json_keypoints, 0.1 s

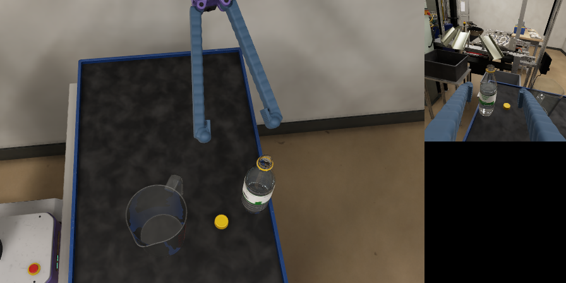R 943 -79 1145, 11 -87 -47, -99 -13 1, 122. Camera 820 -535 1897, 8 49 -87, 99 -12 2
{"arm": {"points": [929.2, 26.0, 1201.4, 1013.3, -69.4, 1144.2, 872.4, -88.4, 1145.4]}}

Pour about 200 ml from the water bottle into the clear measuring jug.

{"arm": {"points": [929.4, 27.5, 1142.7, 1023.5, -66.8, 1101.5, 884.8, -98.0, 1101.3]}}
